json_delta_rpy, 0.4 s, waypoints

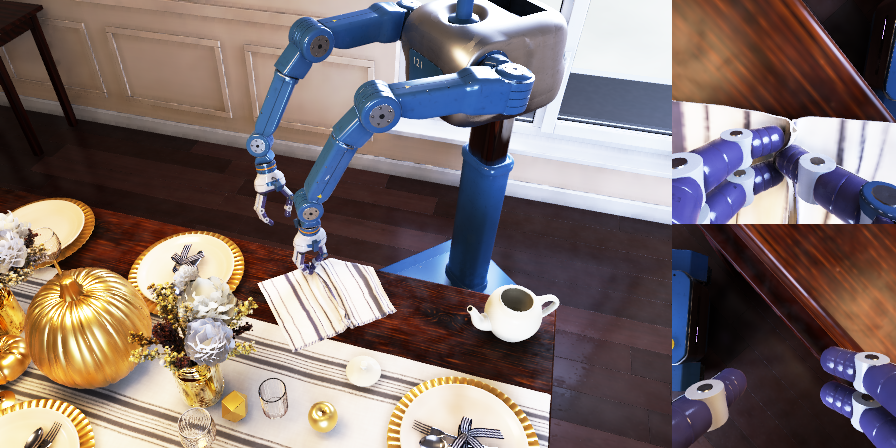R 599 -107 67, 0 34 -94, 99 10 4, 44, tips 0 -32 145, 12 30 146, -12 30 146. L 583 91 20, 2 0 -100, -100 0 -2, 0, tips 0 4 143, 12 -8 145, -12 -7 146. Camera 1003 1125 1220, -32 -66 -68, -89 46 -2

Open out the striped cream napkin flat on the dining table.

{"right": {"position": {"x": -0.1, "y": -0.1, "z": -0.2}, "grip": 0.25, "thumb": {"thumb_x": 0.0, "thumb_y": 7.0, "thumb_z": 0.0}, "index": {"index_x": 0.0, "index_y": -6.3, "index_z": 0.0}, "middle": {"middle_x": 0.0, "middle_y": -6.8, "middle_z": 0.0}}, "left": {"position": {"x": 0.2, "y": -0.1, "z": -0.3}, "grip": 0.22, "thumb": {"thumb_x": 0.0, "thumb_y": 19.5, "thumb_z": 2.0}, "index": {"index_x": 0.0, "index_y": -14.3, "index_z": 0.6}, "middle": {"middle_x": 0.0, "middle_y": -15.4, "middle_z": 0.8}}}
